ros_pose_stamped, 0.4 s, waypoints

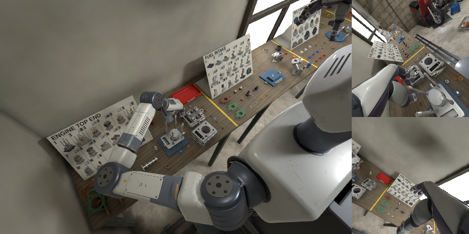R 275 -358 622, 0 0 -100, 100 0 0, 96, tips 15 -12 123, 21 106 124, 4 106 125, -13 107 122, -28 104 102. L 478 73 208, 0 0 -100, 5 100 0, 26, tips 15 -26 125, 24 -67 125, 7 -67 125, -10 -40 66, -21 -39 60. Base. Camera 87 344 950, 44 -31 -84, -58 -82 0
right_pose: {position: {x: 0.2748, y: -0.3583, z: 0.6216}, orientation: {x: 0.707, y: 0.707, z: 0.000, w: 0.000}}
right_gripper: {position: 0.0960}
right_thumb: {thumb_x: 0.0149, thumb_y: -0.0120, thumb_z: 0.1231}
right_index: {index_x: 0.0211, index_y: 0.1056, index_z: 0.1242}
right_middle: {middle_x: 0.0039, middle_y: 0.1062, middle_z: 0.1253}
right_ring: {ring_x: -0.0126, ring_y: 0.1067, ring_z: 0.1216}
right_little: {little_x: -0.0281, little_y: 0.1044, little_z: 0.1022}
left_pose: {position: {x: 0.4777, y: 0.0732, z: 0.2077}, orientation: {x: 0.023, y: 1.000, z: 0.000, w: 0.000}}
left_gripper: {position: 0.0257}
left_thumb: {thumb_x: 0.0148, thumb_y: -0.0264, thumb_z: 0.1246}
left_index: {index_x: 0.0240, index_y: -0.0669, index_z: 0.1255}
left_middle: {middle_x: 0.0065, middle_y: -0.0672, middle_z: 0.1250}
left_ring: {ring_x: -0.0097, ring_y: -0.0404, ring_z: 0.0659}
left_little: {little_x: -0.0211, little_y: -0.0388, little_z: 0.0596}
base: {forward: 0.0000, left: 0.0000, turn_left: 0.000}

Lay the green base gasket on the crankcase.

right_pose: {position: {x: 0.2748, y: -0.3585, z: 0.6218}, orientation: {x: 0.707, y: 0.707, z: 0.000, w: 0.000}}
left_pose: {position: {x: 0.4761, y: 0.0951, z: 0.2705}, orientation: {x: -0.008, y: 1.000, z: -0.001, w: 0.000}}
left_thumb: {thumb_x: 0.0149, thumb_y: -0.0264, thumb_z: 0.1247}
left_index: {index_x: 0.0241, index_y: -0.0669, index_z: 0.1255}
left_middle: {middle_x: 0.0060, middle_y: -0.0675, middle_z: 0.1250}
left_ring: {ring_x: -0.0098, ring_y: -0.0405, ring_z: 0.0659}
left_little: {little_x: -0.0209, little_y: -0.0387, little_z: 0.0597}
